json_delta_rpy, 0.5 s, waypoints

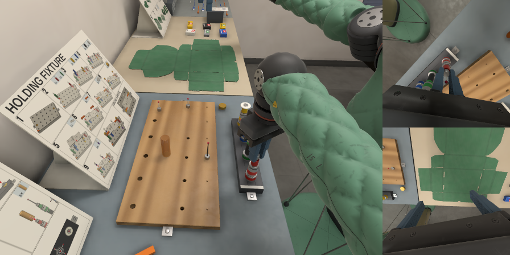R 528 -612 273, 0 0 -100, 0 -100 0, 110. L 561 15 98, 0 0 -100, 96 29 0, 13. Base. Camera 798 336 516, -17 -72 -67, -98 22 1

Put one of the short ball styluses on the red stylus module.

{"right": {"position": {"x": 0.4, "y": 0.0, "z": -0.1}}, "left": {"position": {"x": 0.7, "y": -0.8, "z": -3.5}, "rotation": {"roll": 0.1, "pitch": 0.1, "yaw": -0.9}, "grip": 0.26}}
